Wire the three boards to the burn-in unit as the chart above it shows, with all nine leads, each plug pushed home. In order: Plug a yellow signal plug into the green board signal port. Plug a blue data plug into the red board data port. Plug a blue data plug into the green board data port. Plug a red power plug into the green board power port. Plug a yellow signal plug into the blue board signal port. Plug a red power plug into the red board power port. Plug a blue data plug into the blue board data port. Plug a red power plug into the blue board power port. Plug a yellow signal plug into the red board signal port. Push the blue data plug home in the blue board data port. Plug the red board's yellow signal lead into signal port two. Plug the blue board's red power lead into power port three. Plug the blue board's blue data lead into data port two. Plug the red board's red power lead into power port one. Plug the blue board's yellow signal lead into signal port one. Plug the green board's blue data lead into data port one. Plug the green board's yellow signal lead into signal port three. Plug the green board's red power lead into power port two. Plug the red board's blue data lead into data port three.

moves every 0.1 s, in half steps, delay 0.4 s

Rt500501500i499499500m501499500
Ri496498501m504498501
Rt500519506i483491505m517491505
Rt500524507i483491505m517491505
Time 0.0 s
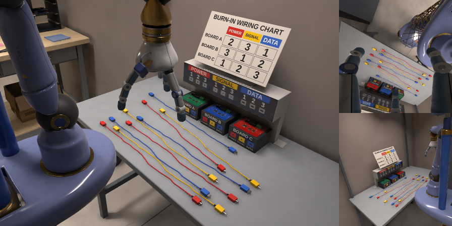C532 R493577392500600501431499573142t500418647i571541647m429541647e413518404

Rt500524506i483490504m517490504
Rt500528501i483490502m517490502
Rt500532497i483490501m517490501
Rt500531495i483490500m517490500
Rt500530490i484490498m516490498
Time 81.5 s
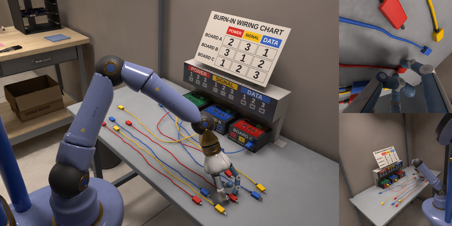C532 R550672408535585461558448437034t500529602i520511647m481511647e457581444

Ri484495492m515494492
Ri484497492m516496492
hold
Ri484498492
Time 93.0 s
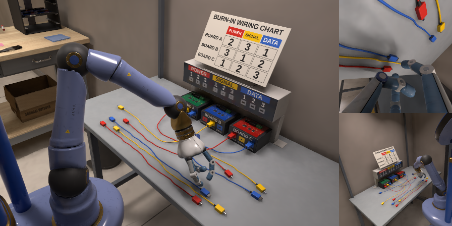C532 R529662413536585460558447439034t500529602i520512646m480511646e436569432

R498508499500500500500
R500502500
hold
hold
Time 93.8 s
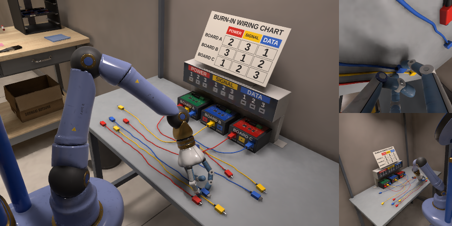C532 R528672413532584457560447440034t500529602i520512646m480511646e441574440

Ri486492492m515495491
Ri485494492m516497491
Rm515498492
hold
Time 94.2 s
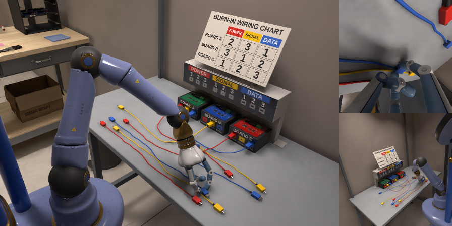C532 R528672413532584457560447440024t500529602i516508645m487504644e441574440

hold
Rt500500499
hold
hold
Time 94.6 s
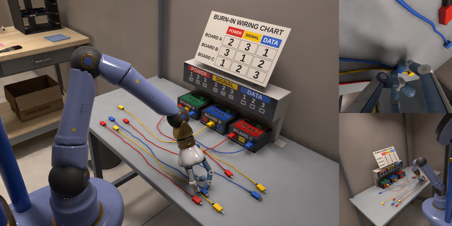C532 R528672413532584457560447440023t500529601i516507645m488503643e441574440

R497492501
R496480505
R490458509500490500500
R484440513500480500500
R479434517501470498500
R480440522501464498500
R485456530500462500500
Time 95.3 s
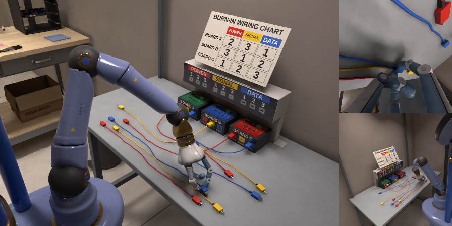C532 R528667415533584458562447442023t500528601i516506645m488503643e438571436

R493470541498462499500
R504484552499462497500
R509494560501462498500
R514500565500462500500
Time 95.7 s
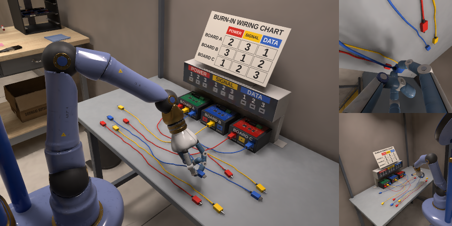C532 R524656419542585467572447456023t500529601i516506645m488503643e430565422

R515504567500462500500e529496473
R516504568501462498500
R516504568503460499500
R517504566501460498500
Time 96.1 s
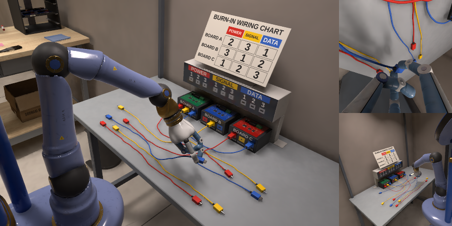C532 R526653432551584481582446481023t500529601i516506645m488503643e429563413

R517504566501462498500
R517504566503462499500
R517502566503460499500
R518502564503460499500
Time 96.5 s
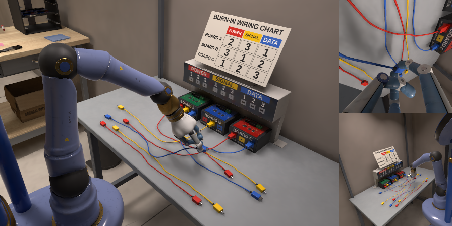C532 R529654447555584497584445504023t500529601i516505645m488503643e433563413

R519504567503460499500
R521508563503460499500
R522512560503462499500
R528516556503462499500
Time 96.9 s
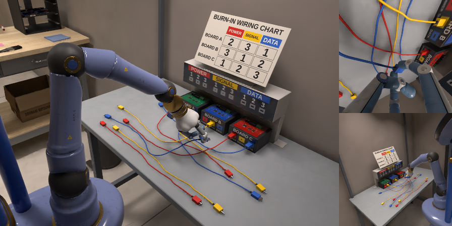C532 R532655460554583511580445525023t500529601i516505645m488503643e435564417

R531522550501460498500
R534528543503462499500
R535532535503466499500
R530530526503472499500
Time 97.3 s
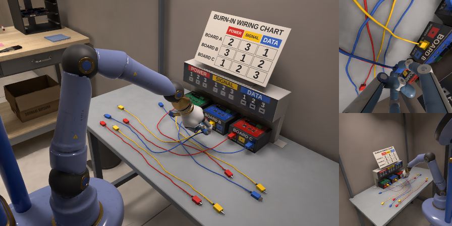C532 R537656474550583526569444545023t500528601i516505645m488503643e443566421

R523522518503480499500
R515514511503488499500
R510510507502492501500
hold
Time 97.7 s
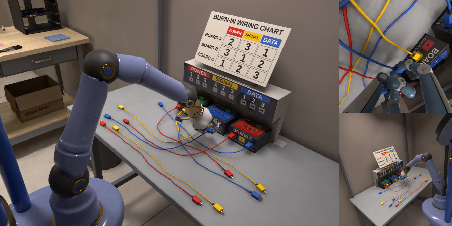C532 R544663483542582538555443562023t500529601i517505645m488503643e455570423

R502502501500498500500
hold
hold
hold
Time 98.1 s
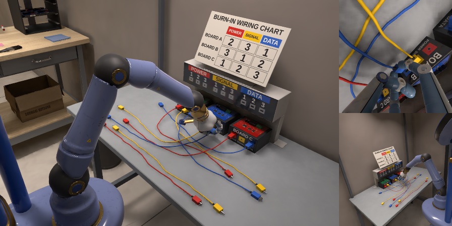C532 R546665486538582543549443566023t500529601i517505645m488503643e462572423

R505500504503502503500
R511498509505504504500
R515498511504504506500
R515498511
R513498510503502503500
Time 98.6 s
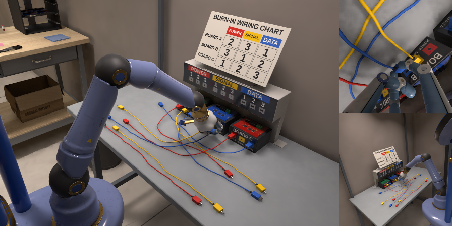C532 R546665486538582543549443566023t500529601i517505645m488503643e463573423

R510498511
R511500509
R511500509
R509500508
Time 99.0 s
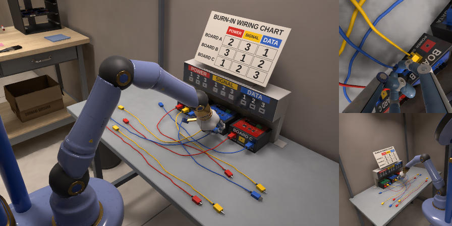C532 R549665488536582544552443563023t500529601i517505645m488503643e466575425

R508500508
R506502507
hold
hold
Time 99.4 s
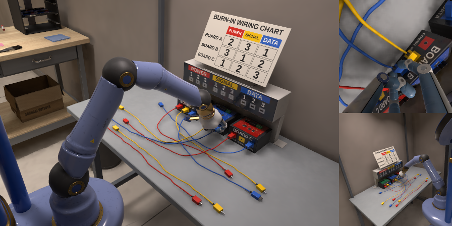C532 R551665490536582544553443562022t500528601i517503644m488500642e467576426

hold
R506502507
R509500508
R514500513
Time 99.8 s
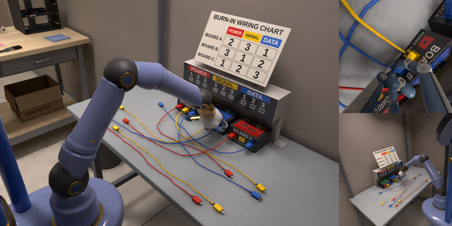C532 R552665490536582544553443562022t500529601i517502643m488499641e468576426

R517502516
R513502514
R509500510
R506500507
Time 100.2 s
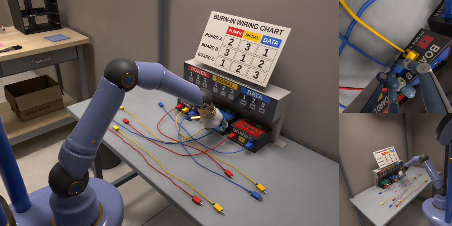C532 R552665491536582544553443562022t500528601i517500643m489497640e468576426

hold
hold
R500502500
R495502496
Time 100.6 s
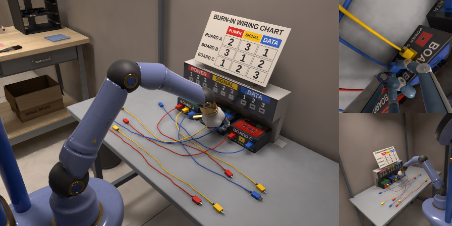C532 R555665493536582544553443563022t500529601i516501643m489497640e469578428

R494502493
R493500495
R495500496
hold
hold
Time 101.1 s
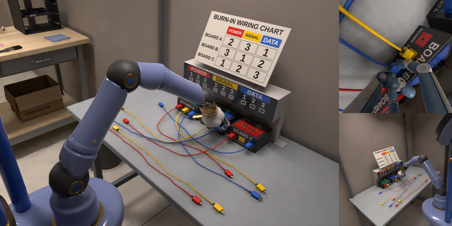C532 R554665493536582545553443562022t500529601i517502644m488499641e469578428

hold
Rt500499499i507504499m493504499
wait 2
Rt500500501i505504501m493505500
Ri500502502m495506503
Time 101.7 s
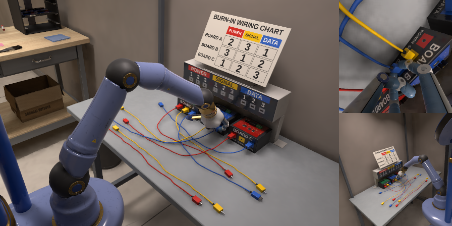C532 R553665492536582545553443562023t500529601i516505644m488502642e469577427

Rt500501502i498502503m498505504
Ri497501502m502502503
Rt500500501m505502502
Ri498500500m507504502
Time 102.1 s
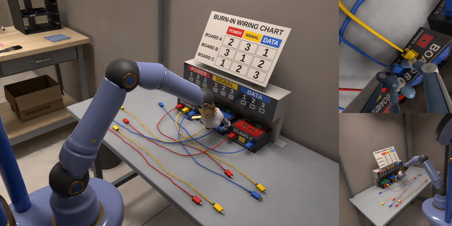C532 R553665492536582545553443562033t500528601i523509644m481506641e468577427

Rm506506502
Rm502508503
Rm496510503
R501498503m490512503
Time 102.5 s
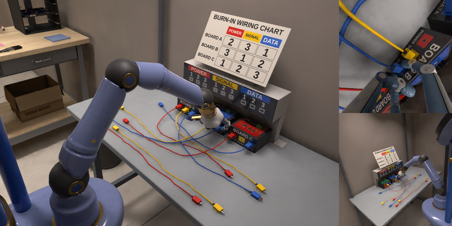C532 R553665492536582544553443562033t500529603i521511646m481508644e468577427

R498492499m491510502
R492482492m491508501
R480466481500506500500m491507501
R465456470500514500500m492504500
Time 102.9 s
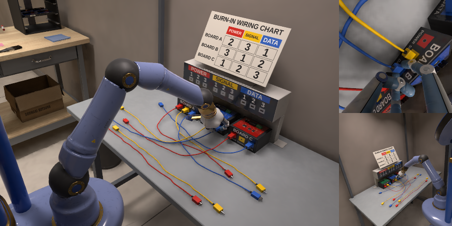C532 R553665491536582544553443562030t500528603i520511646m485510646e468577427

R453454462500524500500m500497500
R451460457499534502500m504495500
R455468452499538502500m506495500
R461476448499538502500
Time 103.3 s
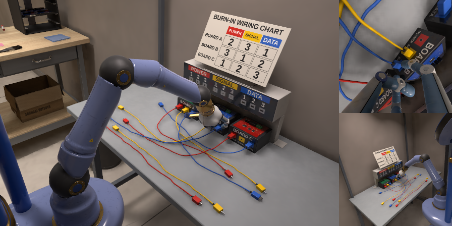C532 R550660489537582543555443561038t500528603i520511646m476517647e465574425

R467484440499540502500
R474492434497540503500
R480496430497540503500
R482498429499540502500
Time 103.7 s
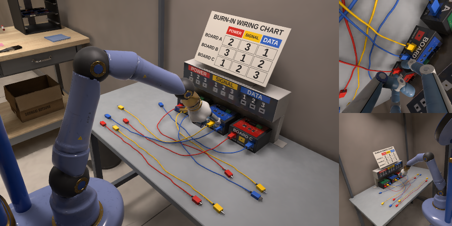C532 R540653479546582534568443546035t500528603i520511646m478513647e450567421

R481500429499540502500
R480500430497538501500
R482498429497540501500
R482498429499540502500
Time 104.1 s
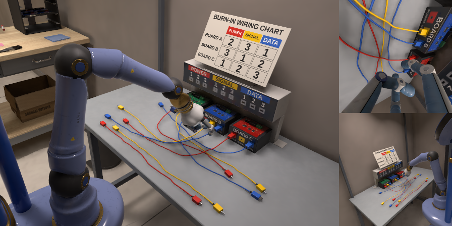C532 R535651464553583519579444525034t500528603i520511646m480512647e440564415

R482500429499540502500
R483500427497540501500
R482500429497540501500
R482500429499540502500
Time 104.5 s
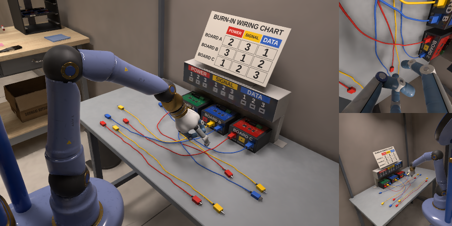C532 R531651447555584502584445499034t500528603i520511646m480512647e437562404

R484504430499540502500
R486510431497540503500
R485518433497540503500
R486522435499538502500
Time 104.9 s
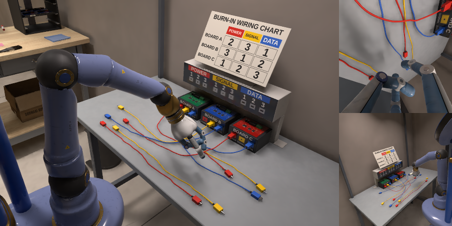C532 R527651432552584486580446475034t500528603i520511646m480512647e437561396

R489526441499536502500
R490528448499534502500
R491524459497526501500
R494518469498520499500
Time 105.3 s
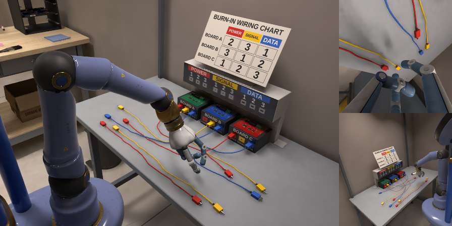C532 R524654419546585473572447456034t500528603i520511646m480512647e436561395

R496512479500514500500
R497506488500508500500
R498502495
hold
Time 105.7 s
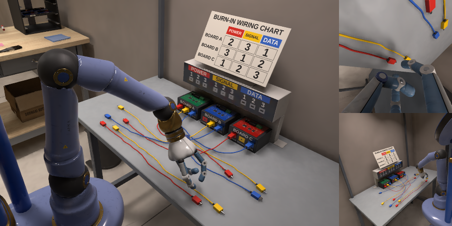C532 R521660407538585463561447441034t500528603i520511646m480512647e437562400

hold
R501516498500502500500
R499532497e506504546
R499542497499502502500e507506560
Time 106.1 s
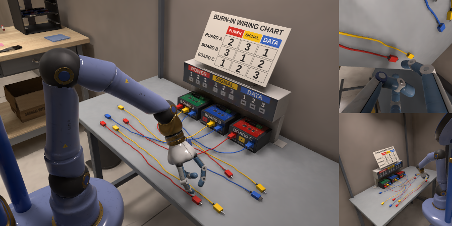C532 R521661405537585461558447439034t500528603i520511646m480512647e438562401

R499544497500502500500
R499536497
R500522500
R500508500
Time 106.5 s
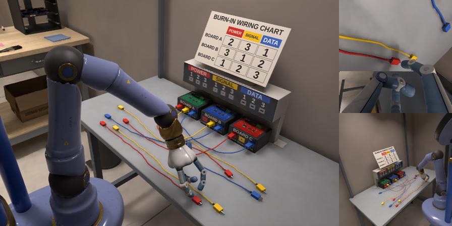C532 R521665405536585461558447438034t500528603i520511646m480512647e438562406

R500502500
hold
hold
Ri491495499m509495499
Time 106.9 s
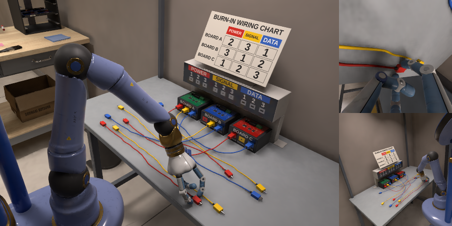C532 R521672405536585460557447438034t500528603i520511646m480512647e440564416

Ri486492493m514492493
Ri486492493m514492493
Ri486493492m514492492
Ri484496492m516495492
Ri484498492m516497492
hold
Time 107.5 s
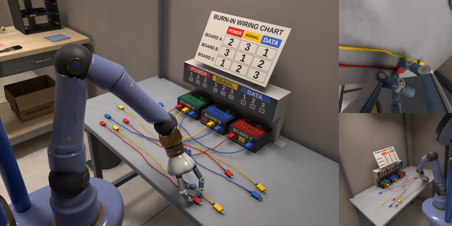C532 R521672405536585460557447438025t500528603i515506645m485507645e440564416

hold
Rt500500498
hold
hold
hold
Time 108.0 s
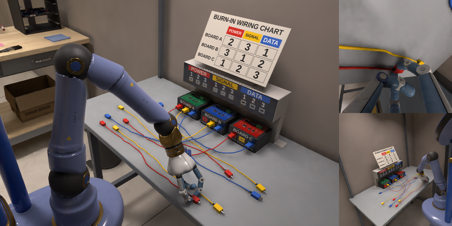C532 R521672405536585460557447438023t500528601i514504643m485505644e440564416

R497492501
R496478505
R489454510500492500500
R481434518500482500500
R477428527500470500500
R480434541500464500500
R488456562498462499500
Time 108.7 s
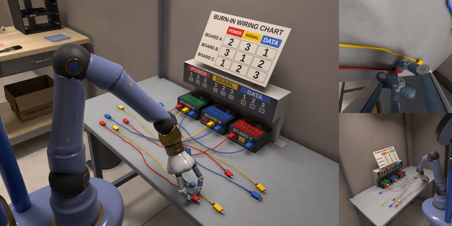C532 R520669406536585461558447438023t500528601i514504643m485505644e438562407

R496478581498462499500
R502494592498462499500
R505502596500462500500
R506504598500460500500
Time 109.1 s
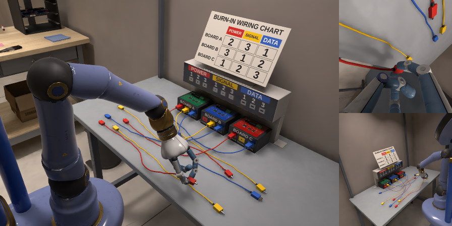C532 R516656412543585469568447450023t500528601i514504643m485505644e437562384

R507502599500460500500
R508502597501460498500
R508504597503462499500
R508504597503460499500
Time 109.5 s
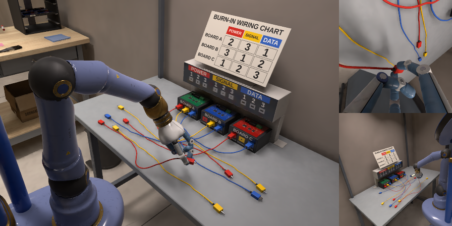C532 R517653433551584483580446474023t500528601i514504643m485505644e437562392

R509502595501460498500
R509502595501460498500
R509502600502460501500
R512504599502460501500
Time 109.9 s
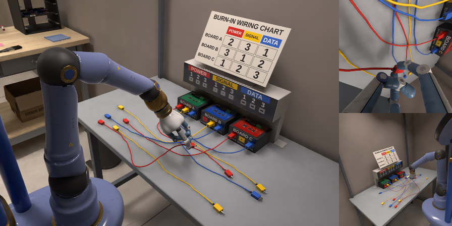C532 R518654454554584497584446498023t500528601i514504643m485505644e435562406

R514506593503460499500
R521514587501460498500
R527522579501460498500
R533530564503464499500
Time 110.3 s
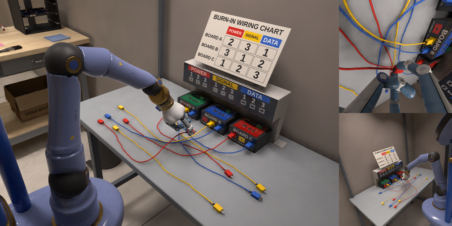C532 R520655475553584513581446522023t500528601i514504643m485505644e435564420

R537534546503470499500
R532530531503478499500
R524522519502484501500
R517514512502488501500
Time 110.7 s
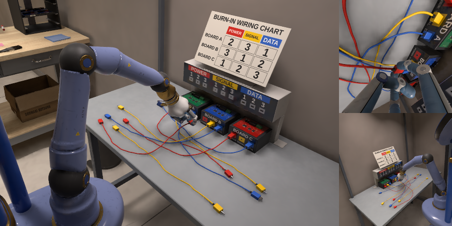C532 R525659494548584527571445544023t500528601i514504643m485505644e443569430

R510510507
R505504504
R502502501503498499500
hold
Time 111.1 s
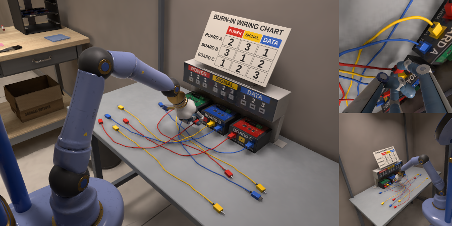C532 R530664500544584533564445553023t500528601i514504643m485505644e450571432

hold
hold
hold
R507498505501502503500
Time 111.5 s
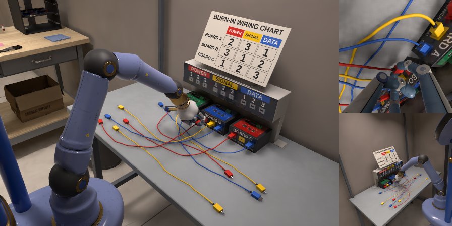C532 R532666501543583536562444555023t500528601i514504643m485505644e453572432

R513496510501504503500
R515498511
R512498512502502501500
R511498509
R511500509
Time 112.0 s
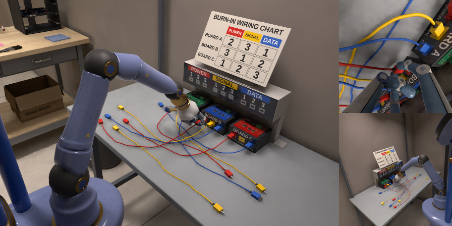C532 R532665502542583536563444554023t500528601i514504643m485505644e453572432

R512500512
R514500513
R517500516
R518500519
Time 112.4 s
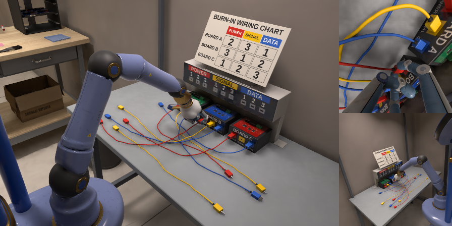C532 R535665504542583536565445553023t500528601i514504643m485505644e456574434

R518500519
R517502516
R512502512
R509500508
